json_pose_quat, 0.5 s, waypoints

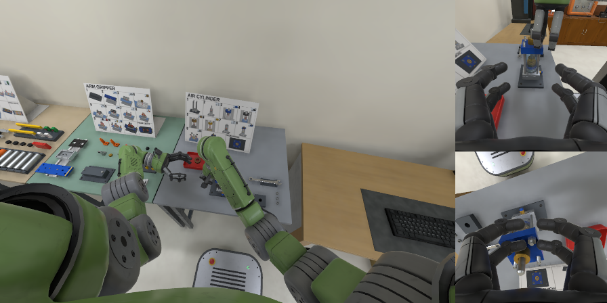R 418 110 149, 0 0 -100, 26 97 0, 15, tips 19 -16 130, 18 16 130, -18 16 130, -18 -15 131. L 461 258 160, 0 -97 -26, -100 0 0, 72, tips 18 44 147, 18 -44 147, -18 -43 147, -18 44 146. Base. Camera 106 13 830, 58 8 -81, 14 -99 0
{"right": {"position": [0.418, 0.110, 0.149], "rotation": [0.000, 0.131, 0.991, 0.001], "gripper": 0.015, "thumb": [0.019, -0.016, 0.130], "index": [0.018, 0.016, 0.130], "middle": [-0.018, 0.016, 0.130], "ring": [-0.018, -0.015, 0.131]}, "left": {"position": [0.461, 0.258, 0.160], "rotation": [0.431, 0.560, -0.560, 0.431], "gripper": 0.072, "thumb": [0.018, 0.044, 0.147], "index": [0.018, -0.044, 0.147], "middle": [-0.018, -0.043, 0.147], "ring": [-0.018, 0.044, 0.146]}, "base": [0.000, 0.000, 0.000]}

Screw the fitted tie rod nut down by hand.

{"right": {"position": [0.419, 0.111, 0.149], "gripper": 0.005, "thumb": [0.019, -0.011, 0.130], "index": [0.018, 0.011, 0.130], "middle": [-0.018, 0.011, 0.130], "ring": [-0.018, -0.010, 0.131]}, "left": {"position": [0.461, 0.259, 0.160], "middle": [-0.018, -0.044, 0.147], "ring": [-0.018, 0.044, 0.147]}}
